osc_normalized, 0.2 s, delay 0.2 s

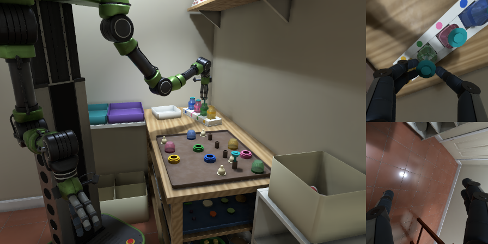R 471 -319 856, 66 -17 -73, 71 -18 68, 126, tips 0 -75 146, 12 74 147, -12 74 147. L 231 830 967, 0 -1 -100, -25 97 -1, 30, tips 0 24 145, 12 -24 146, -12 -24 146. Base. Camera 994 -642 1350, -51 80 -32, 84 54 0

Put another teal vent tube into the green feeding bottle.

[0.000, 0.000, 0.000, 0.000, 0.000, 0.000, -1.00, 0.000, 0.000, 0.000, 0.000, 0.000, 0.000, 0.000, 0.000, 0.000, 0.003, 0.002, -0.029, 0.000, 0.000, 0.000, 0.76, 0.000, 0.000, 0.000, 0.000, 0.000, 0.000, 0.000, 0.000, 0.000, 0.000, 0.000, 0.000]
